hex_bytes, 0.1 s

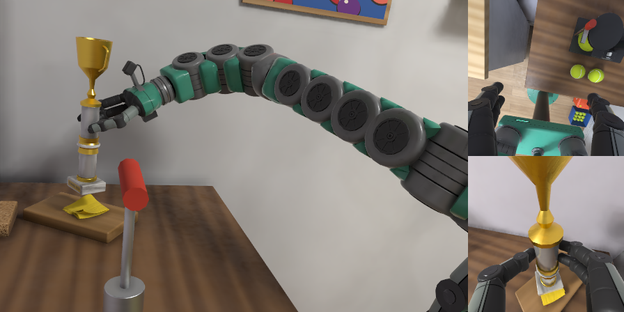R -256 213 845, -74 45 -50, -56 -1 83, 30, tips 0 -23 144, 12 25 146, -12 25 146. L 174 137 147, 0 100 0, -44 0 90, 126, tips 0 75 145, 12 -74 147, -12 -74 147. Camera 426, 4 27 96, 99 -13 0

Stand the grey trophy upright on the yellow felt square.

7B6813828800800800E018008008008008008008008008008007FF800800800800000800800800800800800800800800
